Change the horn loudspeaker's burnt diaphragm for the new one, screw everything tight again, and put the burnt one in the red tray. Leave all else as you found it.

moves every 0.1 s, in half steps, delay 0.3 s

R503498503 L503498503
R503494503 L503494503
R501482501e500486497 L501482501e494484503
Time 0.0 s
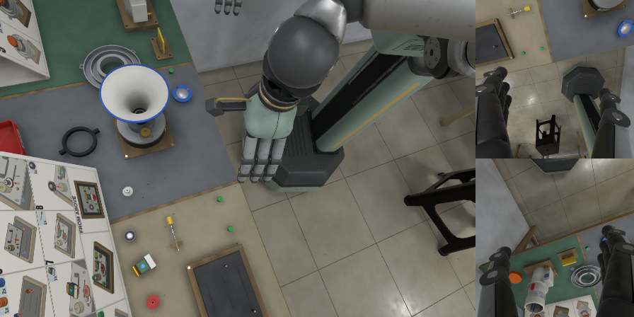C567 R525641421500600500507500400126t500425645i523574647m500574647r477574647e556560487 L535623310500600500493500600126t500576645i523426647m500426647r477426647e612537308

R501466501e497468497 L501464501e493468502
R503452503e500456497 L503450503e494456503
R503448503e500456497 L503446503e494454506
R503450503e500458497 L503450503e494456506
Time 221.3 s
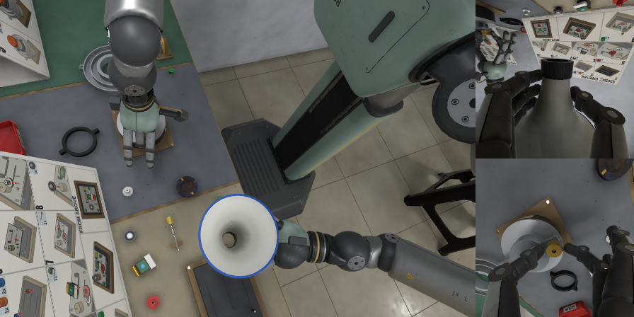C567 R483671330500600500504500400028t500476644i523581644m500521646r477582643e486567397 L532649268401512510490497401038t500529645i523475646m500474646r477467646e639585228

R500498503500394500500i500509493r500507494
R503498503500392500500
R503498503500392500500i500504497
R501498501500394500500e507488490
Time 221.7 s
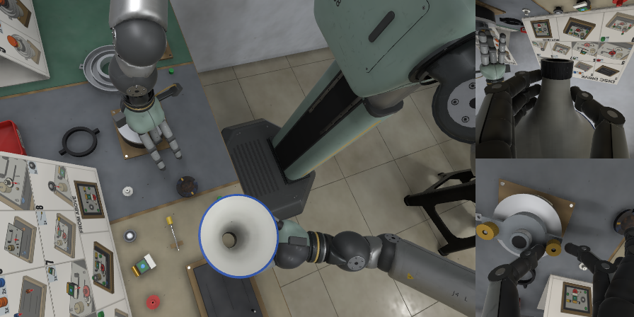C567 R483671330500600500574500433028t500476644i523597633m500522646r477595635e488560394 L532649268401512510490497401038t500529645i523475646m500474646r477467646e639585228

R501498501500394500500r500504496e501498496
R500498503500394500500
R500500503500394500500e500504497
R502498504500394500500r500503498
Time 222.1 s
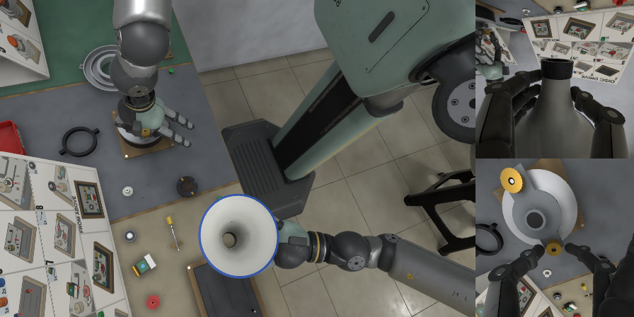C567 R483671330500600500600500506029t500476644i523603629m500522646r477600632e490555391 L532649268401512510490497401038t500529645i523475646m500474646r477467646e639585228

R502498504499394499500m500499500e499504501
R500496503500394500500t500504500m500496500e497506503
R503500503500402500500
R500500503500438500500m500496500
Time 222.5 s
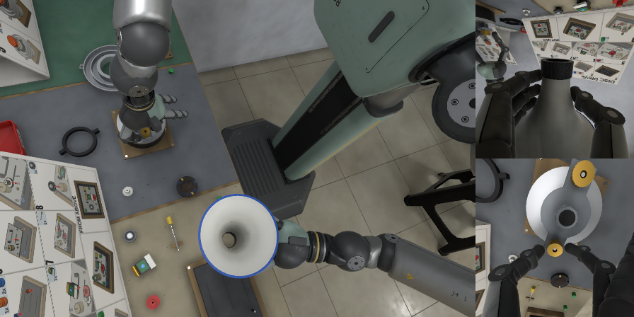C567 R483671330500600501566500575029t500476644i523603629m500522646r477601631e490554391 L531649268401512510490497401038t500529645i523475646m500474646r477467646e639585228

R501498501500476500500t500504500m500496500
Rm500496500
Rt500503501m500501500
Rt500504501m500501500
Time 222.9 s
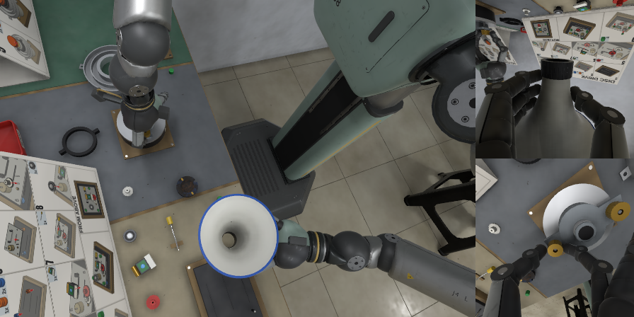C567 R483671330500600501514499599021t500479644i523603629m500518646r477602629e490554390 L532649268401512510490497401038t500529645i523475646m500474646r477467646e639585228

R500500503500508500500
R500500503500544500500t500502499m500495499
R502498504499584501500t500505497i500498502m500488496r500496503
R502498504499604501500t500509495i500494505m500482493r500494505
R500498503500608500500t500511495i500493506m500482493r500494505
